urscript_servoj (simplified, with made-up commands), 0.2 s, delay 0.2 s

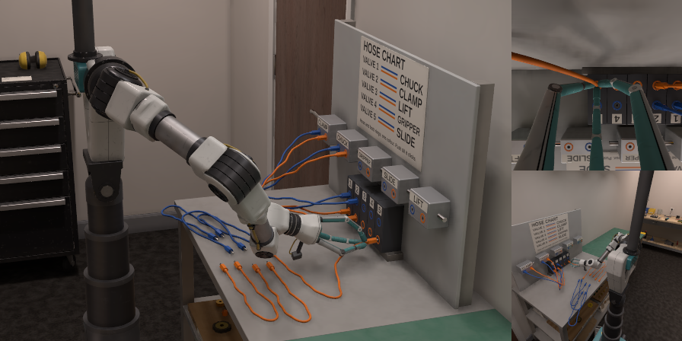R joints 63 56 -119 99 -37 -56 72, 658 -273 51, 94 -1 -35, 18 86 47, 4, tips 0 -9 200, 8 4 201, -5 3 199. Torso joints 456. Base. Camera -233 -2191 1025, 28 90 -34, 96 -29 1
servoj([1.1060, 0.9749, -2.0816, 1.7264, -0.6508, -0.9751, 1.2569])
rq_move(250)
set_thumb([0.000, -0.009, 0.200])
set_index([0.008, 0.004, 0.201])
set_middle([-0.005, 0.003, 0.199])
set_torso([0.456])
set_base([0.000, 0.000, 0.0000])

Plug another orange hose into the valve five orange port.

servoj([1.1255, 0.9598, -2.0643, 1.6871, -0.6242, -0.9282, 1.2451])
rq_move(255)
set_thumb([0.000, -0.005, 0.199])
set_index([0.003, 0.003, 0.198])
set_middle([0.000, 0.001, 0.198])
